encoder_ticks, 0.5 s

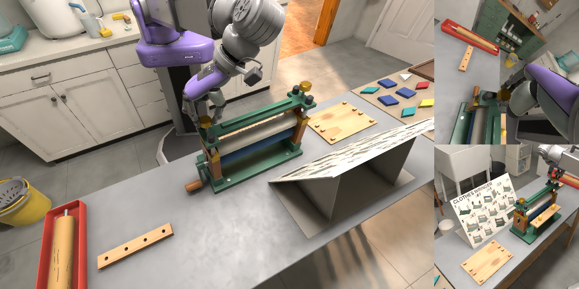R joints -28 98 180 -35 -114 109, 641 197 270, 0 0 -100, -1 -100 0, 24, tips 16 27 122, 24 66 123, 5 66 123, -8 29 64, -16 31 56. Torso joints 654. Base. Camera 991 240 586, -65 -4 -76, 2 100 -7
1728,3169,180,1648,754,3287,24,16,27,122,24,66,123,5,66,123,-8,29,64,-16,31,56,654,0,0,2048

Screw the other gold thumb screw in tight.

1728,3169,179,1650,755,3285,35,16,21,122,23,73,123,5,73,123,-8,29,66,-16,31,57,654,0,0,2048
